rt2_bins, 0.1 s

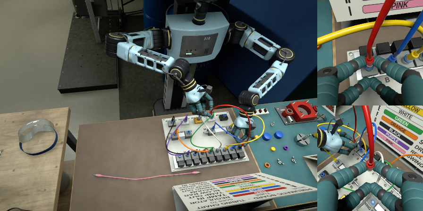R 548 -88 1132, 50 50 -71, 70 -71 0, 5, tips 19 -10 129, 19 11 130, -19 5 130, -19 -4 130. L 628 109 942, 63 -15 -76, -21 -98 2, 5, tips 18 10 130, 19 -11 130, -19 -5 130, -19 4 130. Base. Camera 932 -371 1786, -56 11 -82, 16 99 3

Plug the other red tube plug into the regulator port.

0 128 128 128 128 128 128 255 128 128 128 128 128 128 128 128 128 128 128 128 128 128 127 128 128 128 255 128 128 128 128 128 128 128 128 128 128 128 128 128 128 128
